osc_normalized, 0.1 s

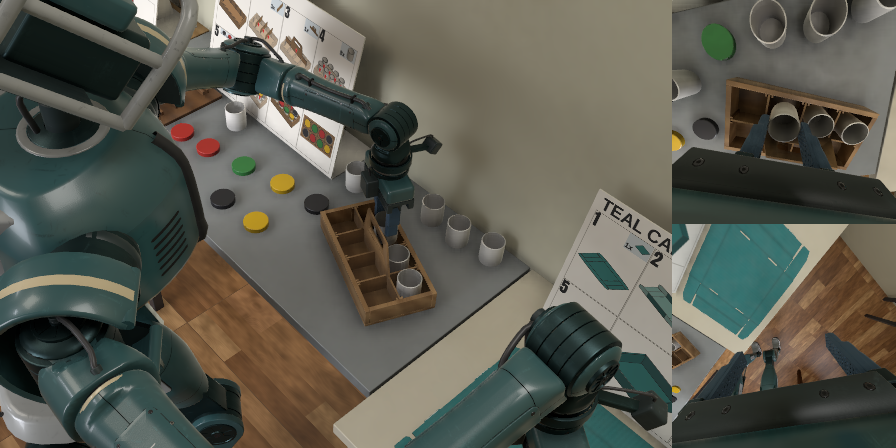R 500 -344 343, 0 0 -100, 0 -100 0, 110. L 440 258 82, 0 0 -100, 24 -97 0, 41. Base. Camera 269 -727 1124, 6 68 -73, 100 -8 1

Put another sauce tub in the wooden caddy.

[0.000, 0.000, 0.000, 0.000, 0.000, 0.000, -1.00, 0.000, 0.001, -0.010, 0.000, 0.000, 0.000, 0.32, 0.000, 0.000, 0.000]
